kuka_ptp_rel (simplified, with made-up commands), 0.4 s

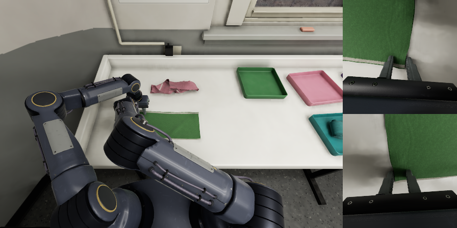R joints -68 87 -44 71 40 55 27, 418 173 13, -1 -5 -100, -5 -100 5, 27. L joints 31 73 53 82 -78 69 -139, 547 167 14, 0 -7 -100, 6 100 -7, 27. Torso joints 598. Base. Head 0 56. Camera 43 3 749, 56 0 -83, 0 -100 0

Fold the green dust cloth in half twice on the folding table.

R: PTP_REL {A1 -0.22, A2 0.30, A3 -0.44, A4 -0.20, A5 -0.66, A6 1.00, A7 0.56}
R: GRIP(18.3)
L: PTP_REL {A1 -0.02, A2 0.16, A3 0.31, A4 -0.17, A5 0.49, A6 -0.09, A7 -0.26}
L: GRIP(18.2)
